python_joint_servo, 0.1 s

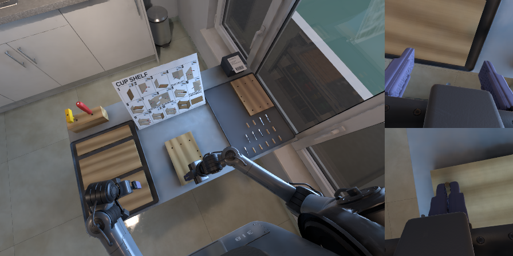R joints -11 18 -27 98 -56 -41 -5, 251 -15 40, 0 57 -82, 100 -1 0, 6. L joints -21 -11 11 124 -28 -103 14, 300 242 150, 0 0 -100, 0 -100 0, 94. Torso joints 597. Base. Camera 209 -21 902, 30 -13 -94, -40 -92 0
right.servo_j([-0.194, 0.308, -0.477, 1.703, -0.977, -0.719, -0.092])
right.gripper.move(0.006)
left.servo_j([-0.359, -0.189, 0.190, 2.162, -0.493, -1.798, 0.236])
left.gripper.move(0.094)
torso.move(0.597)
base.move(0.000, 0.000, 0.000)

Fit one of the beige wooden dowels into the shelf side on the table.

right.servo_j([-0.194, 0.308, -0.478, 1.699, -0.973, -0.717, -0.096])
right.gripper.move(0.005)
